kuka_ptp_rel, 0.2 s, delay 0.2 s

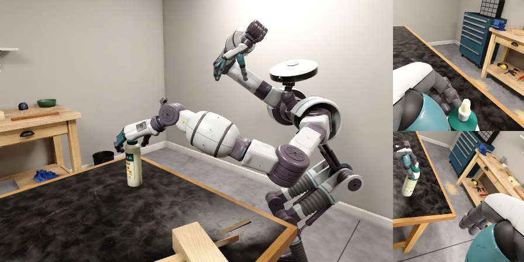R joints 158 20 -63 112 -85 115 -88, 503 77 437, 0 0 -100, 100 0 0, 119, tips 21 -13 152, 30 130 154, 6 130 155. L joints 112 57 -57 84 71 -58 62, 953 370 184, 29 -56 -78, -91 -41 -4, 71, tips 22 -11 153, 30 -103 154, 5 -103 154. Torso joints 281. Camera 721 1397 557, -3 -96 -29, -100 3 1

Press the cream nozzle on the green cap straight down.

R: PTP_REL {A1 0.07, A2 -0.04, A3 0.03, A4 -0.09, A5 0.02, A6 0.04, A7 -0.04}
L: PTP_REL {A1 4.06, A2 -0.79, A3 -2.97, A4 1.17, A5 -4.64, A6 -3.58, A7 -1.34}
L: GRIP(96.7)
L: SET_thumb({thumb_x 0.6, thumb_y 2.1, thumb_z -0.5})
L: SET_index({index_x 0.0, index_y -4.1, index_z 0.0})
L: SET_middle({middle_x 0.0, middle_y -3.8, middle_z 0.1})
